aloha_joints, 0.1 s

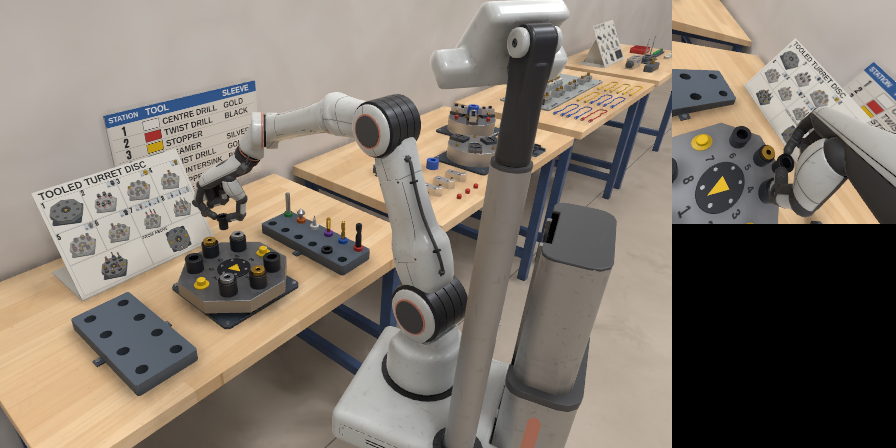R joints 21 17 95 17 47 -63, 683 -151 166, -1 -1 -100, 98 20 -1, 14, tips 24 42 155, 25 91 156, 9 64 89, -14 61 79, -31 59 72. Torso joints 449. Base. Camera -132 803 855, 39 -78 -50, -89 -45 1
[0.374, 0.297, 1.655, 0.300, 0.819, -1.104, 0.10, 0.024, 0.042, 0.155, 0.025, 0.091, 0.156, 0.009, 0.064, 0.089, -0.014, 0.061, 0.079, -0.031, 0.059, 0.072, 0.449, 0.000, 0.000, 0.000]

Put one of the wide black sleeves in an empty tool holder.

[0.277, 0.271, 1.665, 0.237, 0.777, -0.942, 0.00, 0.027, 0.067, 0.143, 0.029, 0.069, 0.144, 0.009, 0.064, 0.089, -0.015, 0.061, 0.079, -0.030, 0.059, 0.073, 0.449, 0.000, 0.000, 0.000]
